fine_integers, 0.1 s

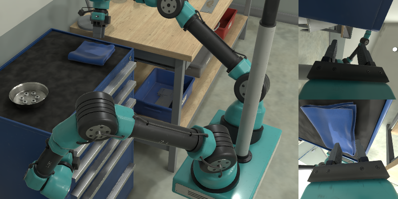R 770 -225 189, -13 42 -90, 24 -87 -44, 38. L 505 370 85, 37 -93 1, 0 1 100, 56. Camera -277 1285 1201, 36 -71 -60, -88 -47 2
76985,-22469,18862,-26712,-3619,1054,3835,50451,36988,8451,15401,3004,3004,5618

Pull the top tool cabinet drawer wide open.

76800,-20929,20739,-28633,-2733,522,5935,50446,36978,8459,15403,3002,3008,5618
